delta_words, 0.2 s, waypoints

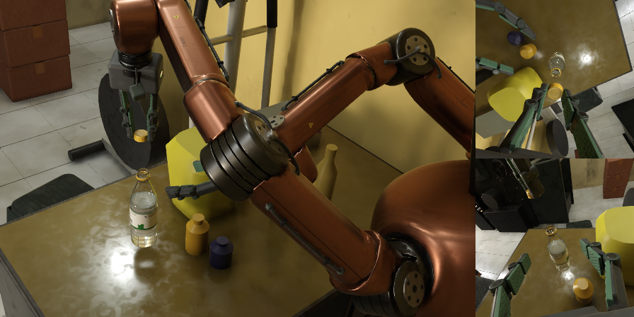R -45 751 958, -77 49 41, 47 0 88, 99. L -149 658 999, 2 98 18, -100 0 9, 30. Camera 989, 5 58 81, 100 -9 0

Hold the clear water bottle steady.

R left 13 down 28 tipaway 1 ccw 1 tipleft 1 L right 0 close 6
